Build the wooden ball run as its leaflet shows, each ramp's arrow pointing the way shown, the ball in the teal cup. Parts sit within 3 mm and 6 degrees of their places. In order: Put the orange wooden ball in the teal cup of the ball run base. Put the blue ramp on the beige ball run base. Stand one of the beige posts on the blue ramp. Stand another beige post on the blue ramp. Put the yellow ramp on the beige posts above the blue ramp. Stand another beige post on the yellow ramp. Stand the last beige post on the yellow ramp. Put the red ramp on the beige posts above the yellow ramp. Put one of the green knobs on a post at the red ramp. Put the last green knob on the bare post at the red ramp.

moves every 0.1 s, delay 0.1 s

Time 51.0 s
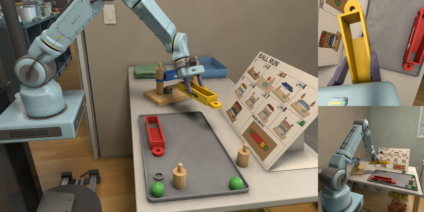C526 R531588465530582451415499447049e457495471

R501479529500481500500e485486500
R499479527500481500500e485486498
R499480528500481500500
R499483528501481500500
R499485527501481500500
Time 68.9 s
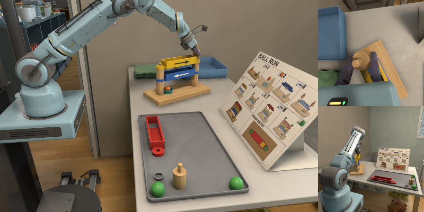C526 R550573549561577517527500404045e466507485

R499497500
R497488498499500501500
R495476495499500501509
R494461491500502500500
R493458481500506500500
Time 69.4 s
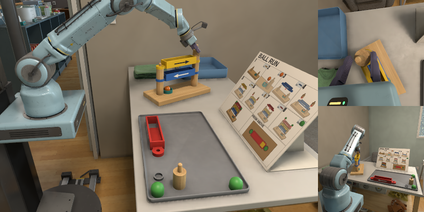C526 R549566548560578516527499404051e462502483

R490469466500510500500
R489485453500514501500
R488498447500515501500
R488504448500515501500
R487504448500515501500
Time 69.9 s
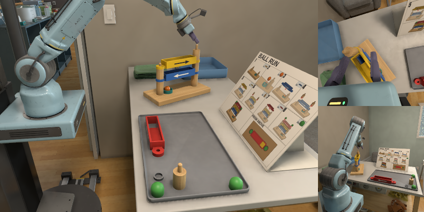C526 R543555526562578503505500400054e451489474

R487503448500515501500
R487504446499515501500
R488505446500514501500e485489485
R488505446500514501500e487490484
R488505445500515501500
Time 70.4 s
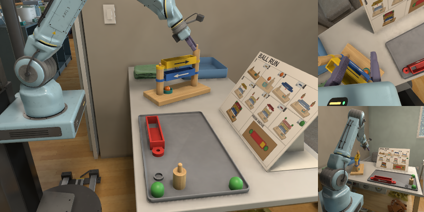C526 R536557497560579487478500403054e441481466

R487507448500515501500
R487509449500515501500
R488508449500515501500
R489509448500514501500
R488512446500514501500
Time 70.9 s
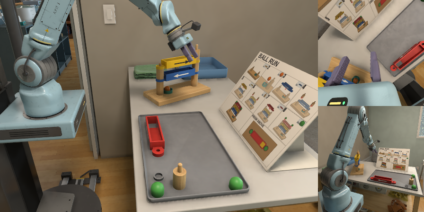C526 R530561468552580471451500413054e436478461

R488514447500515501500
R489514449501515501500
R489515449501515501500
R487516449500514501500e504505485
R486519449500515501500e506506484
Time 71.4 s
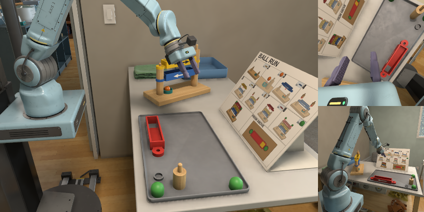C526 R523569439541581459429500429054e437479455

R487522450500514500500e509508485
R488523451501514500500
R487522450501514501500
R487520450500514501500
R485520451500515500500
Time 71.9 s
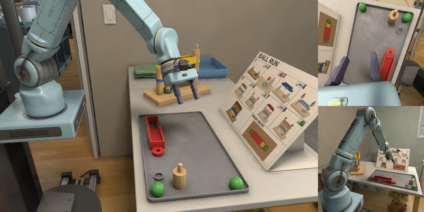C526 R516581412528582450413499451054e443485446

R485519451501515500500
R486519451501514500500
R488522454500513500500
R491525462500511500500
R493525470500509500500
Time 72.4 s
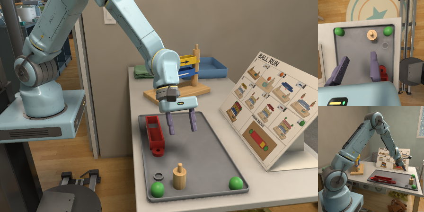C526 R509592386514583446403500475054e449493435

R495520480500506500500
R496513488
Re501504494
R499501499500500500500
hold
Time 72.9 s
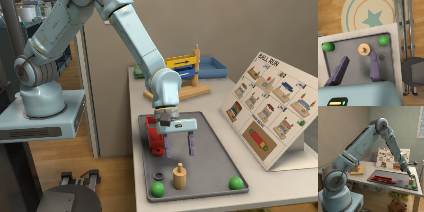C526 R507600378510583445402500483054e452498431

hold
hold
R500508492
R500518485
R501527486
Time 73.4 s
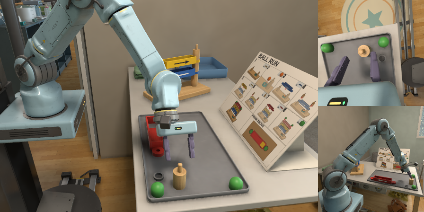C526 R507603375509583445402500483054e454501429

R501530493
R502526498
R503518500
R505508501
R506503501
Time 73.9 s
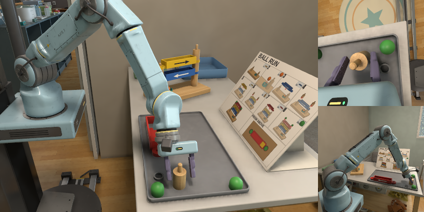C526 R508615373509583445402500483054e460509428

hold
hold
R500499500500500500460
R500499500500500500460
R500499500500500500460
R500500500500500500460
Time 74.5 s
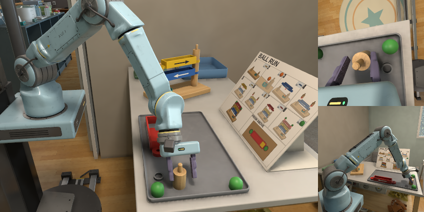C526 R509615373509583445402500483042e460509428

R500500500500500500464
hold
hold
hold
R500489502
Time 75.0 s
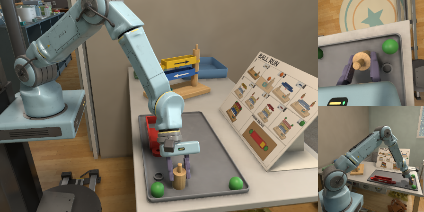C526 R509615373510583445402500483034e460509428

R499476507500498500500
R497467521500493500500
R496465535500489500500
R497466544500488500500
R498470547500490500500e479471524
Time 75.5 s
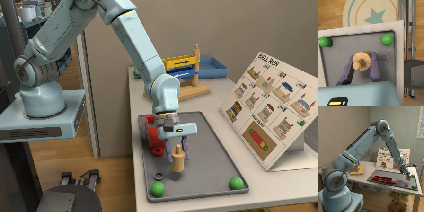C526 R508600384516583446404500471034e451494437

R499474548500490500500
R498475549500490501500
R498475548500490501500
R498475547500490500500
R498476547500490500500
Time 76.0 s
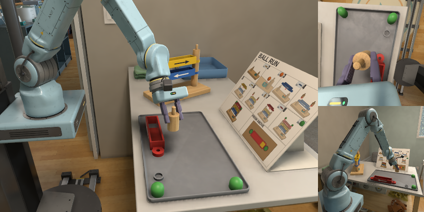C526 R507586411526583450412500453034e439482450

R498477548500490500500
R498479550500490500500
R496480550500490500500
R496479551500489501500
R496479553501488501500e479489512
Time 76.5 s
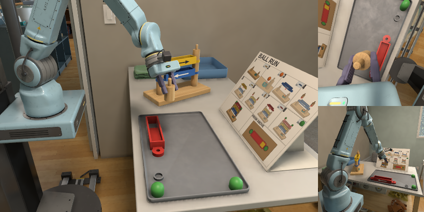C526 R505574437535583456423500437034e428474460

R495483553501488500500e482492510
R495486551500489500500
R496487551500489500500
R497487552500488500500
R497489554500488500500
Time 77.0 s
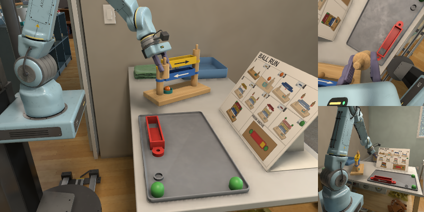C526 R503565466544583465438499421034e419470467

R498491555500488500500
R499493556500488500500
R499493554501488500500
R498493553501487500500
R497495552500487500500
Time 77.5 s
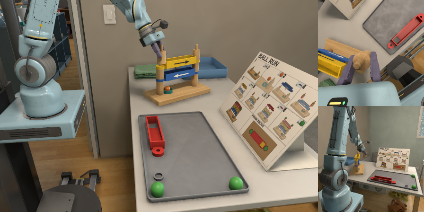C526 R502560496551583476458500409034e419470473

R497504548500489500500
R497513544500490500500
R499515530500493500500
R500513517500496500500e513506505
R500508506
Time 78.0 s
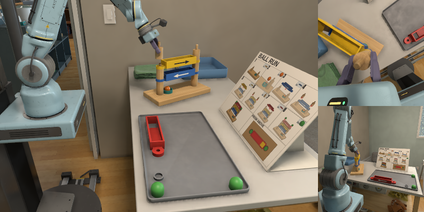C526 R500564518554583485475499403034e426474479

hold
hold
hold
hold
R501501500
R503503500
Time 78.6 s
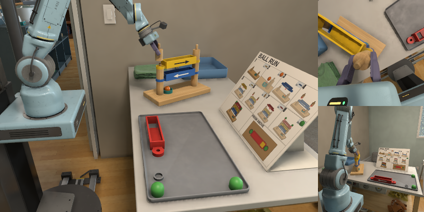C526 R500565518554583486476499403034e427474479

R503505501
R501505501
R500505501
R500505501
R501506501
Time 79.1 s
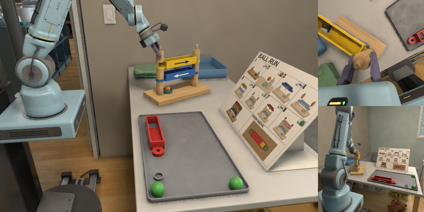C526 R501568519554583486475499403034e429475480

R501505501
R501506501
R501506500
R501505500
R500505500
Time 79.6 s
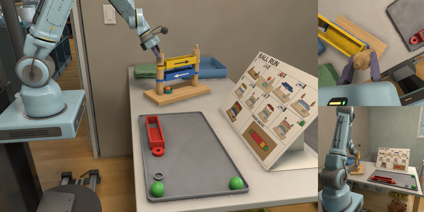C526 R502571519554583486476499403034e431476481

R500505500
R500505500
hold
R500504500
hold
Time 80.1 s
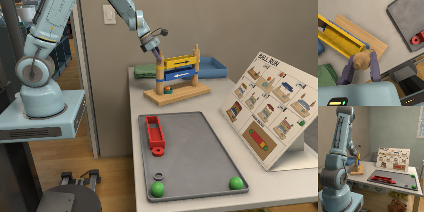C526 R502573519555583486475500403034e432477482

hold
R500500500500500500500
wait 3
R500500500500500500515
R500500500500500500511
hold
hold
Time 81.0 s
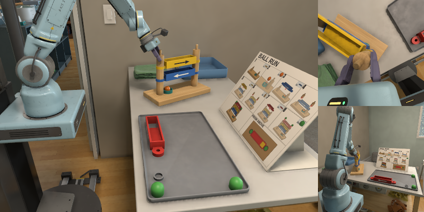C526 R502573519555583486476500403045e431477482

R499496501
R497487501
R494475500500500500522
R492463496500502501500
R492460487500505501500
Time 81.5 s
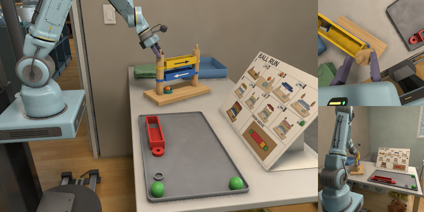C526 R500565519554583486475500403050e424473479

R492471472500511500500
R494488460500516500500
R495505455500518500500
R494515456500518500500
R493518457500518501500
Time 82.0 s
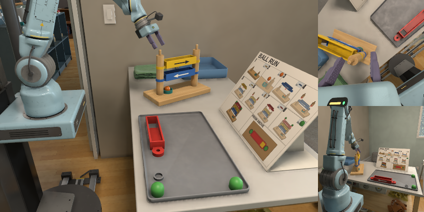C526 R496557501549583473452500412067e416469475

R494518457500518501500
R496521458500518500500
R497524458500518500500
R496526458500518500500
R495528458500519500500e521508493
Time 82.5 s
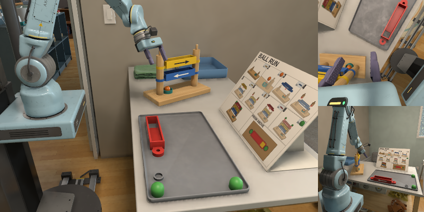C526 R494569478537583459425500434067e421471473

R495530459500518501500
R495533460500518501500
R493534463500517500500
R492534464500517500500
R491535464500517500500
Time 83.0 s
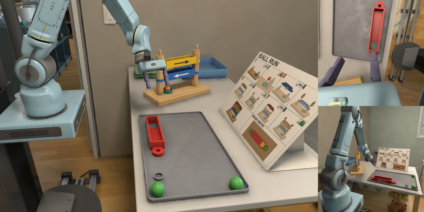C526 R490586456520584449407500463067e436478469

R492537466500515500500
R494536470500512500500e531521491
R496532475500509500500e527520491
R498523483500506500500e519515494
R499514491
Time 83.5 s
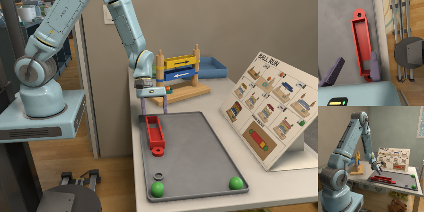C526 R487603441508584446401499484067e449486466

R500506496
hold
hold
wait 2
R499512499499501500500
R499524499
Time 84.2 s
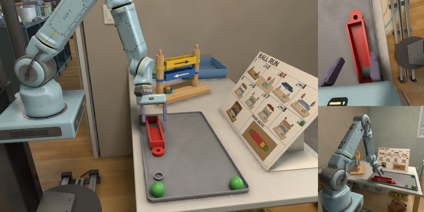C526 R487607438507584446401500487067e453490466

R502526500
R503519499
R505510500
R506503501
R503500501
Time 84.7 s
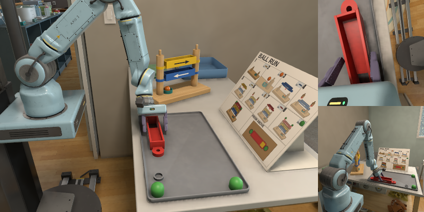C526 R489617438506583445401499487067e460497467

hold
R500500500500500500460
R500500500500500500460
R500500500500500500460
R500500500500500500460
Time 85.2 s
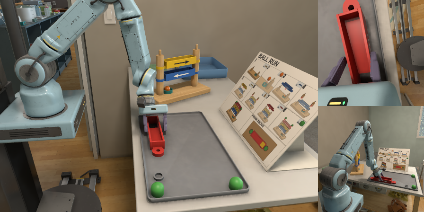C526 R489617438506583445401499487054e460497467

R500500500500500500490
R500500500500500500490
R500500500500500500490
hold
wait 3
R500486500
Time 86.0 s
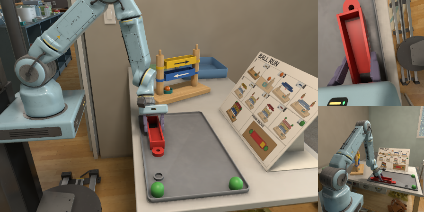C526 R489617438506583445401499487049e460497467

R501472501500498500500e479479493
R504460510500493500500e470472495
R509454519500488500500e465470500
R511453525500485500500
R512455527500483500500
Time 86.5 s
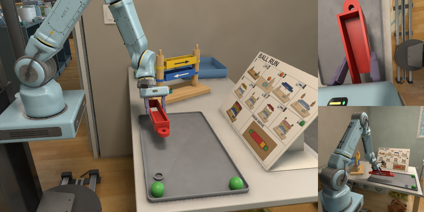C526 R492597445515584447404499472049e444483466

R515459530500481500500
R516463531500481500500
R515467532500481500500
R514470533500481499500
R514472533500481499500
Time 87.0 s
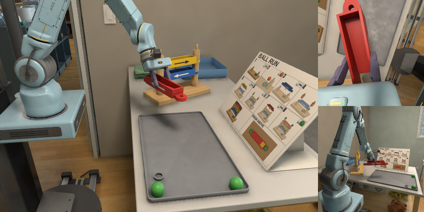C526 R500577462533583456420499439049e430475468

R515473534500481500500
R515474534500481500500
R514475534501481500500
R514477534501481500500
R514479533500481500500
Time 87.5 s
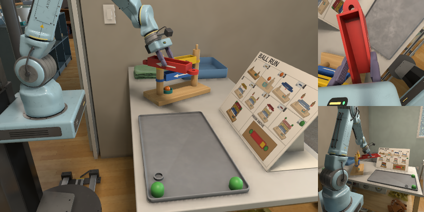C526 R508563481546584471447500415049e424472469

R513483532500481500500
R513485531500481499500e503501495
R512486530500481499500
R512487529500481500500
R512488528501481500500
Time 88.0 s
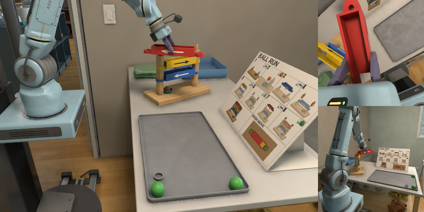C526 R515555498554583489481499402049e426473467

R513488528501481500500
R512490528500481500500
R511493530500481500500
R511495529500481500500
R510495528501481500500
